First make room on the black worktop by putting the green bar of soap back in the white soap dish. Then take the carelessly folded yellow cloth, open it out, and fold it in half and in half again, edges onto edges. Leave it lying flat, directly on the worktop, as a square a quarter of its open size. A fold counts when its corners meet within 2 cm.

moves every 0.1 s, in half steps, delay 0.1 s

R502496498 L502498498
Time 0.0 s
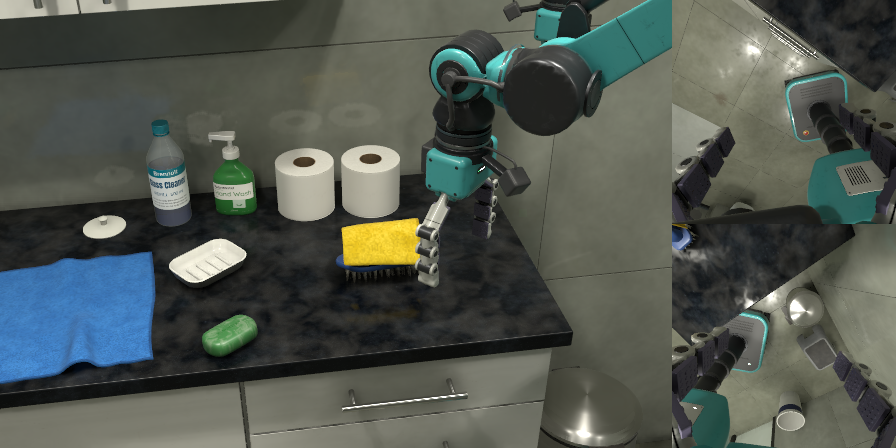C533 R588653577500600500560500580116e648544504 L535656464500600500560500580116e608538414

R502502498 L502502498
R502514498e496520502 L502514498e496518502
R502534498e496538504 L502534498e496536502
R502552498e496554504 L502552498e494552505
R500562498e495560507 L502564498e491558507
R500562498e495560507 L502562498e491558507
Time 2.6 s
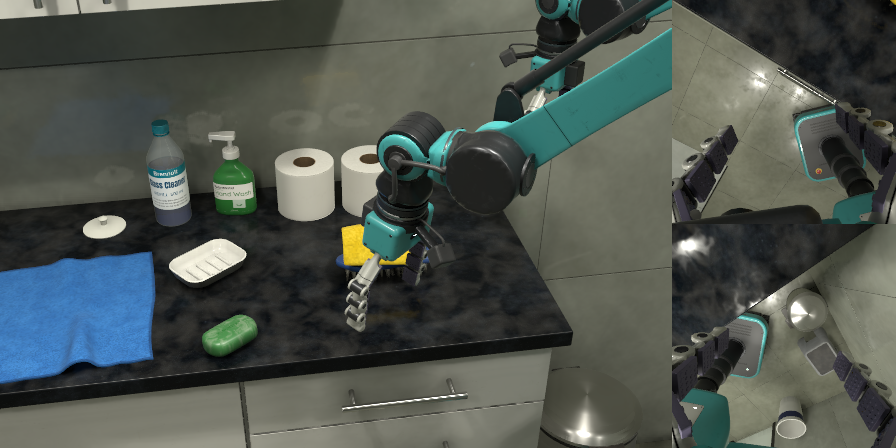C533 R588673577500600500560500580116e648564504 L508681476485598515564498576111e591562423

L360522562523506528500
L360522562523506528500
L362522562523506528497
L360522562523506528500
L362522562523506528500
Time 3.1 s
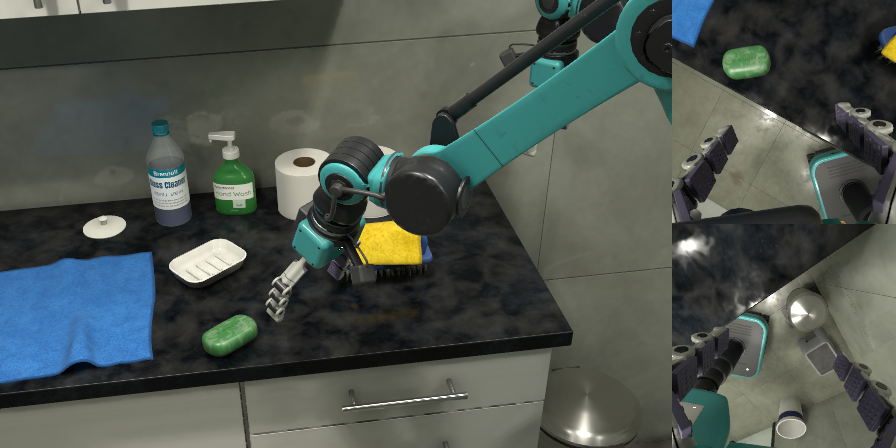C533 R588673577500600500560500580116e648564504 L481686488470590531568498573111e574570429

L368520559523506528500
L378518556521506526500
L401514546517504522500
L427510532512502517500
L458504519
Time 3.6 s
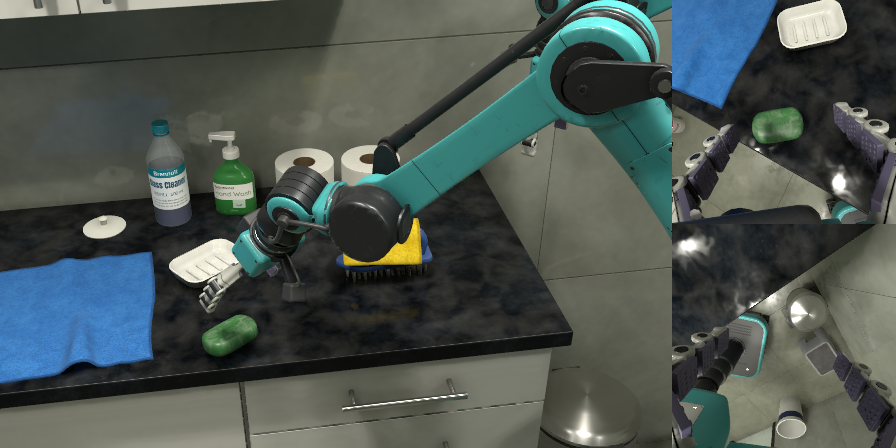C533 R588673577500600500560500580116e648564504 L458690498458581542571500571108e561581434

L481500508505500506500
L494496503
hold
hold
hold
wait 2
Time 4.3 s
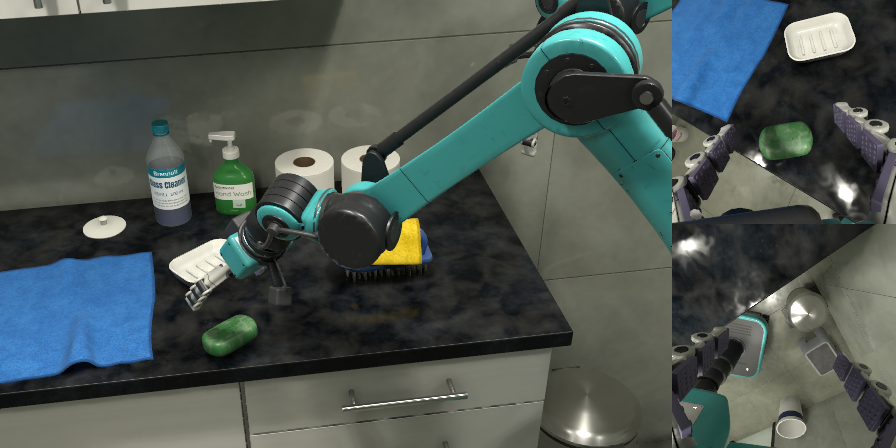C533 R588673577500600500560500580116e648564504 L455690499456579544571500571108e559582435

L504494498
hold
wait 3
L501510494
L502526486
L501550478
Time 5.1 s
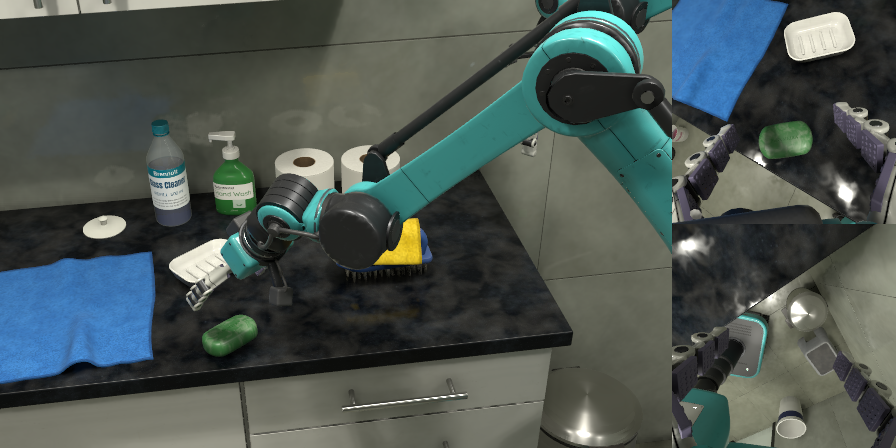C533 R588673577500600500560500580116e648564504 L456692498456579544571500571108e559583435

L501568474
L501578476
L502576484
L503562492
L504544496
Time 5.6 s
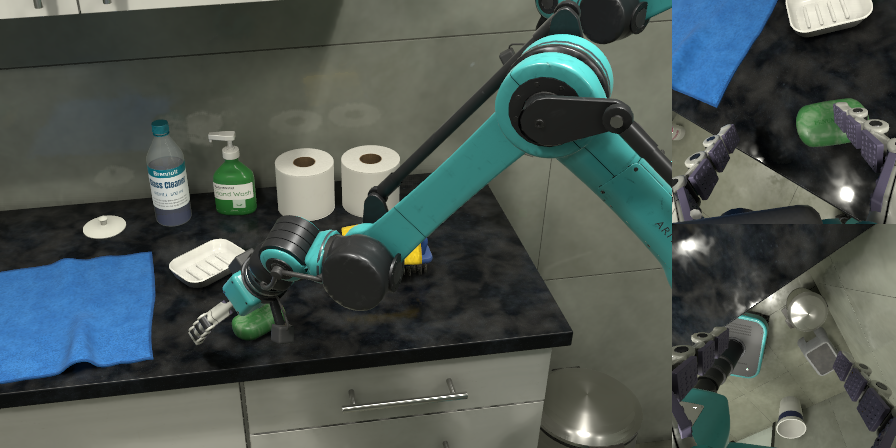C533 R588673577500600500560500580116e648564504 L455706495456578544571500571108e552590436

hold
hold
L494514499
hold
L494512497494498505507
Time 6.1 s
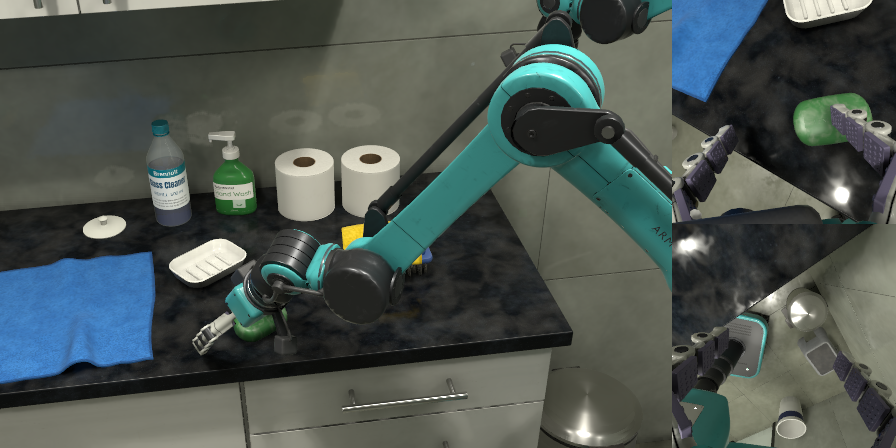C533 R589673577500600500560500580116e648564504 L457707495459578546571496570110e551591436

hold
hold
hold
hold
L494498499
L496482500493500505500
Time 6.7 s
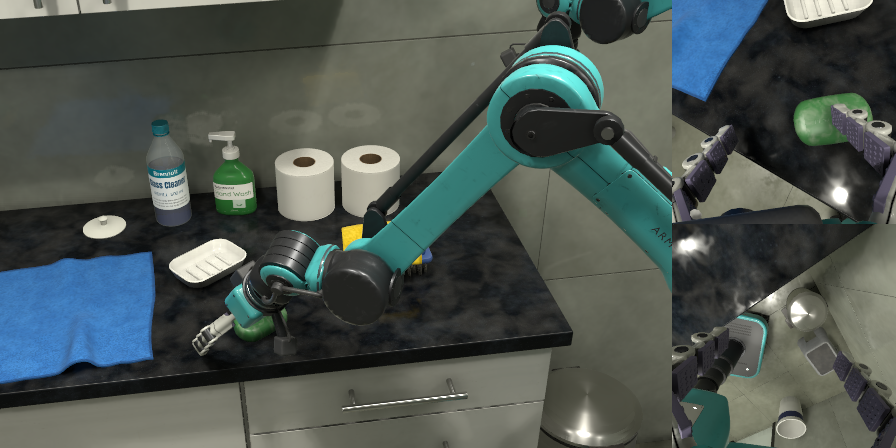C533 R589673577500600500560500580116e648564504 L457707494458578546571496571110e551591436

L509464511
L527452523
L553458538498504502500
L566478547
L557512542500504502500
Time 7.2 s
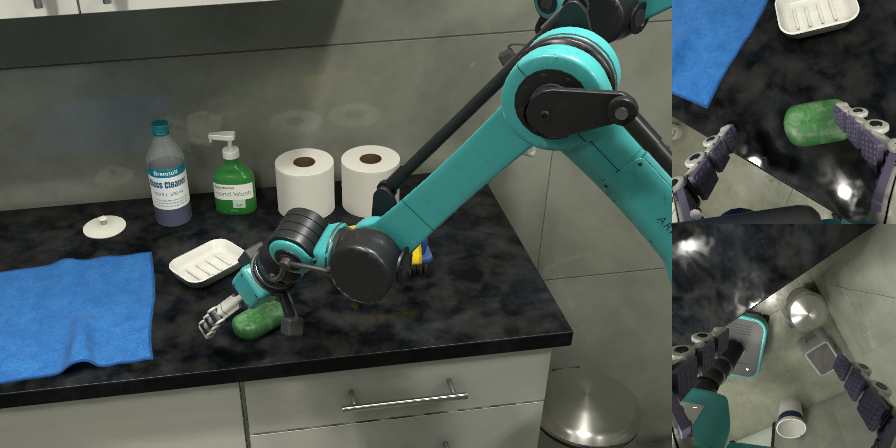C533 R588673577500600500560500580116e648564504 L462701499457579544572500570108e557586437

L540538532
L520546516
L511540505
L504524500
L504510498
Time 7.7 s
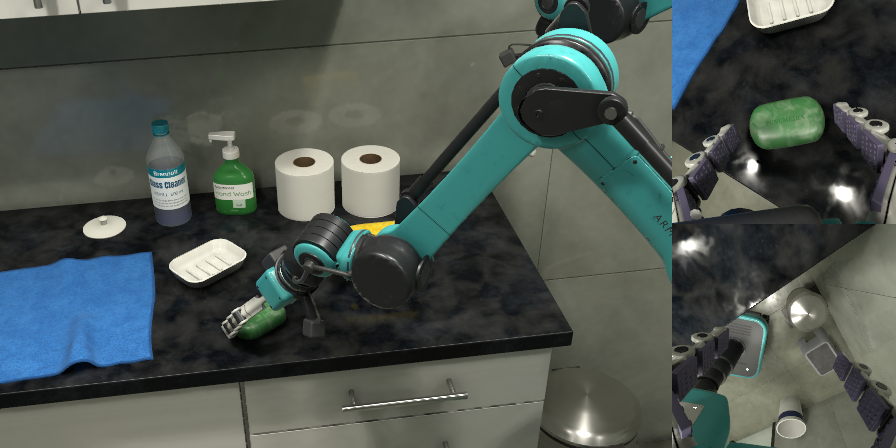C533 R588673577500600500560500580116e648564504 L466709503457579545572500569108e555589441

hold
hold
hold
L500496500500502500490
L498496504500502500472
hold
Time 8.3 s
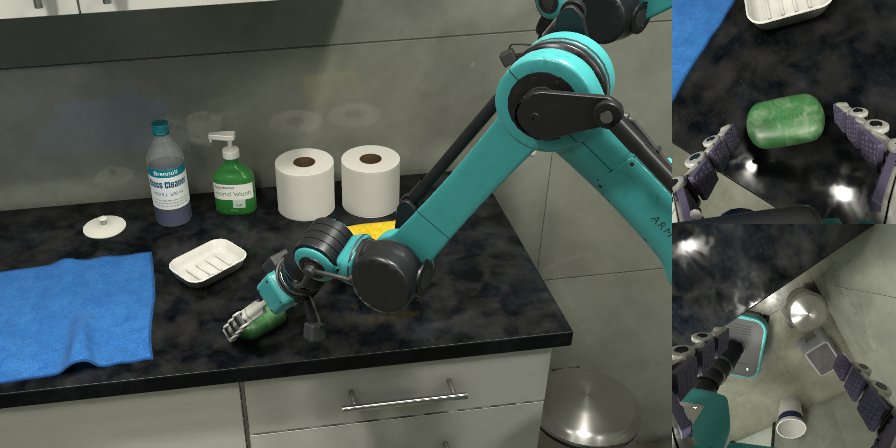C533 R588673577500600500560500580116e648564504 L466709504458579545573500569108e555590441

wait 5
L500498498500500500496
hold
hold
hold
hold
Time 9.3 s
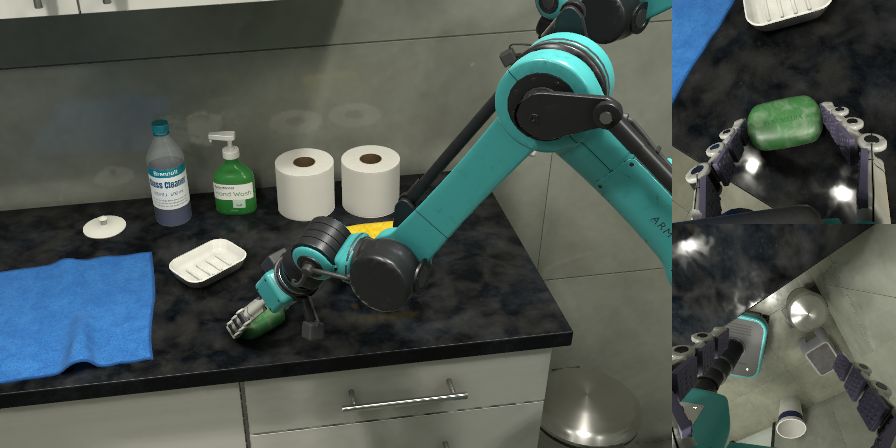C533 R588673577500600500560500580116e648564504 L466709504458579545573500568084e555590441

L500486502
L497470506
L487446524
L475428545
L456424575
L441432601502498502500
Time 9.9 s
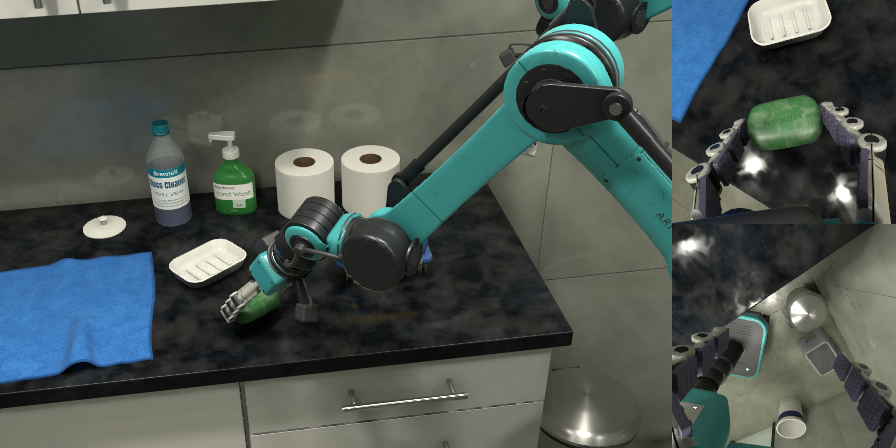C533 R588673577500600500560500580116e648564504 L463700509458579544573500568084e558587441

L427448621502496502500
L422466628
L422486630502496502500
L427504621
L441514601502496502500
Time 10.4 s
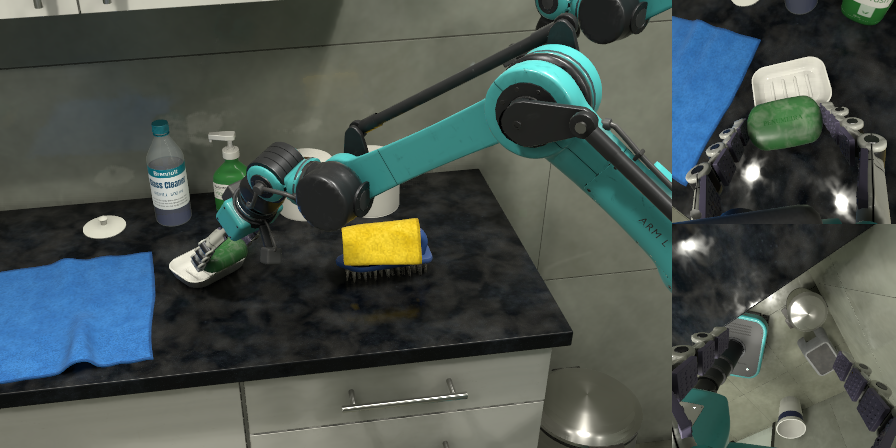C533 R588673577500600500560500580116e648564504 L447695533458579544571500570084e553600451

L456516573
L475510543
hold
hold
L500498500
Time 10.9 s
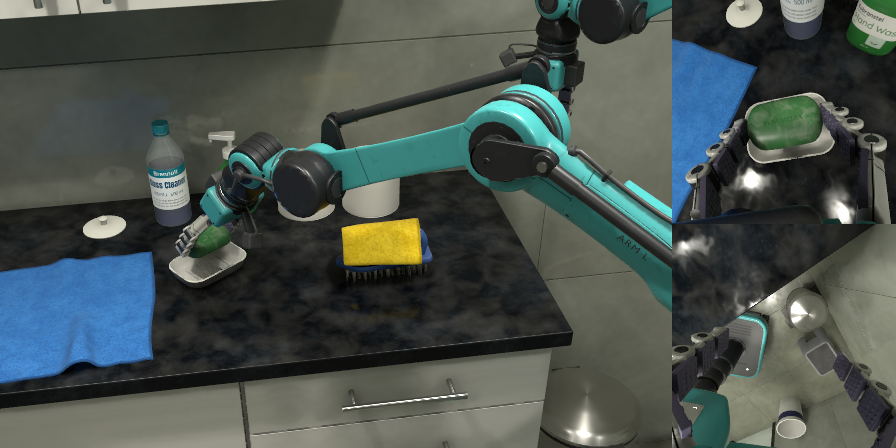C533 R588673577500600500560500580116e649564504 L442697543457579544570500571084e550610456

hold
hold
hold
hold
L502502498
L500512498500502500500
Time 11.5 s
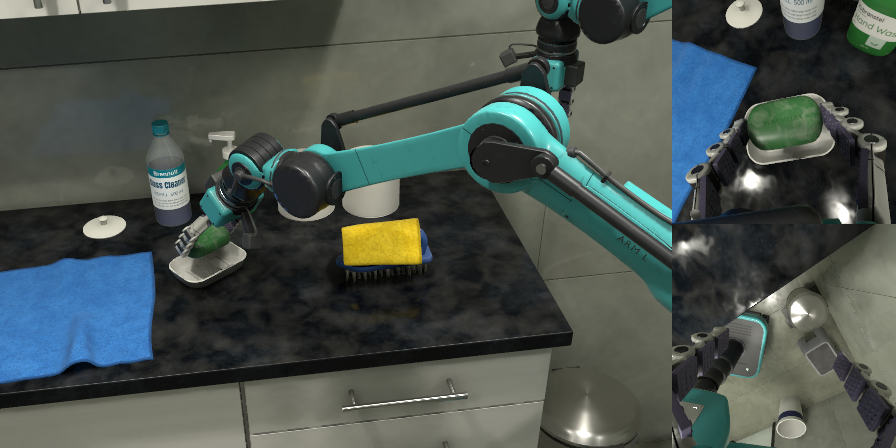C533 R588673577500600500560500580116e649564504 L441698543457579544570500571084e549610456

L500524500
L498532500
L500536500
L500534498
L500528498
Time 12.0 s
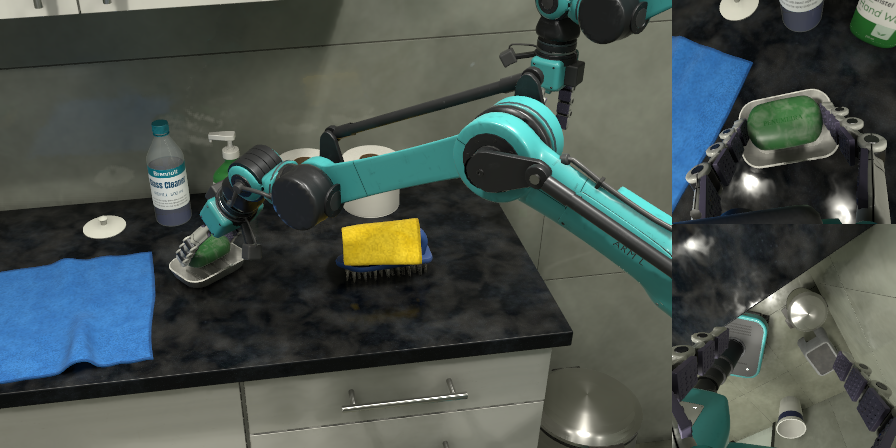C533 R588673577500600500560500580116e649564504 L441704543457579544571500570084e548615457

L502518498
L502510498
L502502498500502500510
L502498498500502500507
hold
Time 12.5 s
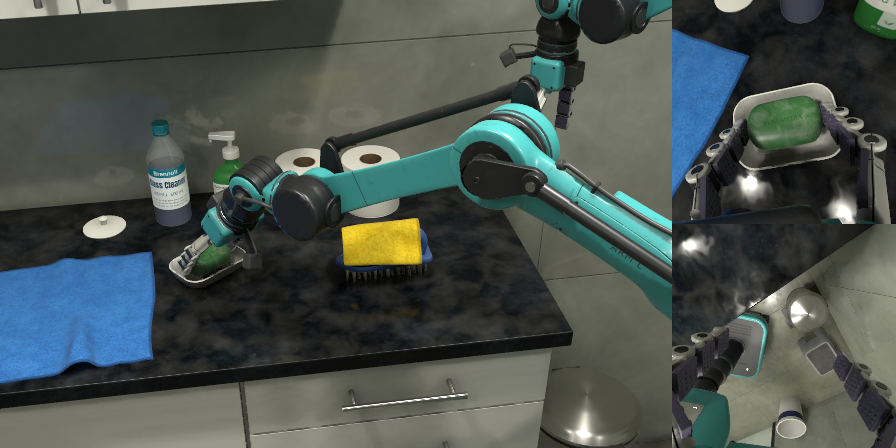C533 R588673577500600500560500580116e649564504 L441707543457579544572500570084e547616458

L500498498500500500500
hold
hold
L502486500
L502474500
L508452499500498498500
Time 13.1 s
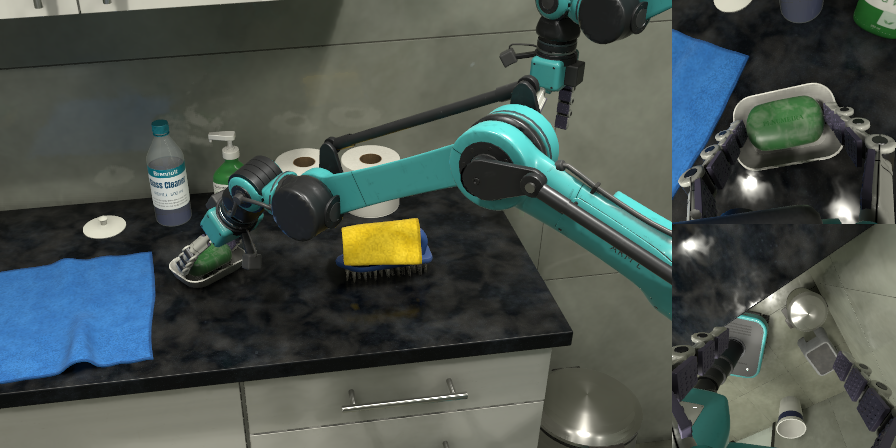C533 R588673577500600500560500580116e648564504 L441706543457579544571500570091e547616457

L520436498499494494495
L548428495498486486500
L578428495495476476491
L610434494494466466500
L634438493491458459495
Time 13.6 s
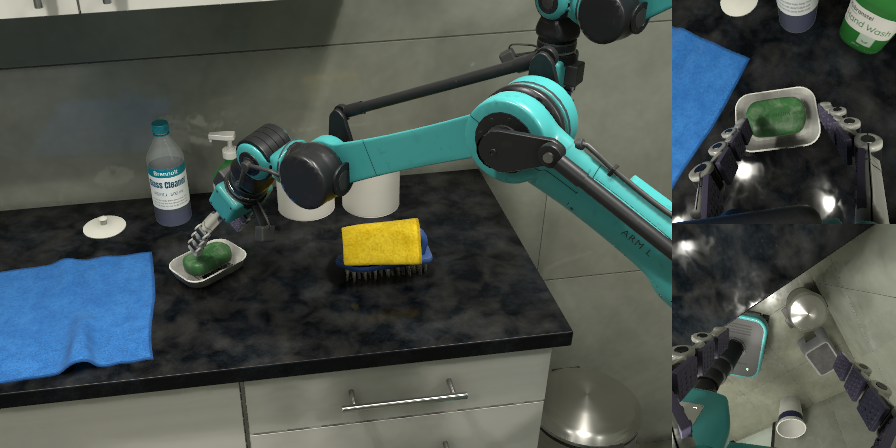C533 R588673577500600500560500580116e648564504 L450694543462584539564494577081e554604457

L648442491491452455500
L654444491489450455496
L656444490485448455500
L656444488483446458500
L658444490481444460500
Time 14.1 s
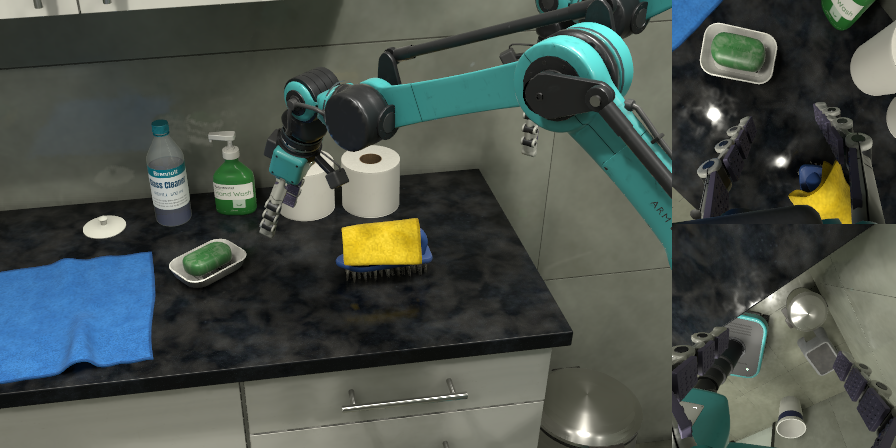C533 R588673577500600500560500580116e648564504 L479684542477595522532486594071e566590457

L658444490480444462500
L652446489478446464500
L642450490478448468500
L616458491481458474500
L588468494484468480500
